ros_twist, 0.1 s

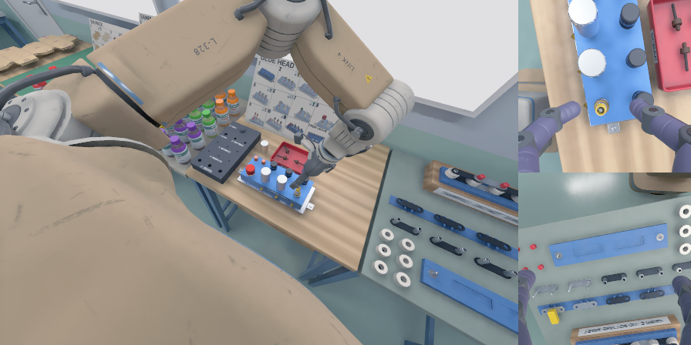R 452 -434 274, 0 0 -100, 0 100 0, 126, tips 0 -74 146, 0 74 147. L 375 174 110, -3 30 -95, 100 9 0, 46, tips 0 32 146, 0 -31 147. Base. Head 44 55. Camera 69 48 577, 41 40 -82, 70 -72 0

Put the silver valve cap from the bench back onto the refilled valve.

right_twist: {linear: {x: 0.000, y: 0.000, z: 0.000}, angular: {x: 0.00, y: 0.00, z: 0.00}}
right_gripper: {position: 0.126}
right_thumb: {thumb_x: 0.000, thumb_y: 0.000, thumb_z: 0.000}
right_index: {index_x: 0.000, index_y: 0.000, index_z: 0.000}
left_twist: {linear: {x: 0.025, y: 0.067, z: -0.004}, angular: {x: -0.27, y: -0.07, z: 0.60}}
left_gripper: {position: 0.046}
left_thumb: {thumb_x: 0.000, thumb_y: 0.000, thumb_z: 0.000}
left_index: {index_x: 0.000, index_y: 0.000, index_z: 0.000}
cmd_vel: {linear: {x: 0.000, y: 0.000}, angular: {z: 0.00}}
head: {pan: 0.00, tilt: 0.00}
